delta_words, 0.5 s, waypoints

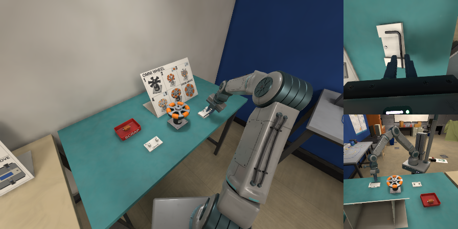R 251 577 649, -20 95 24, 62 31 -72, 15. Base. Head -2 43. Camera 621, 0 68 73, 100 0 0

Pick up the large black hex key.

R left 4 down 24 away 6 tipaway 0 close 5 E500500
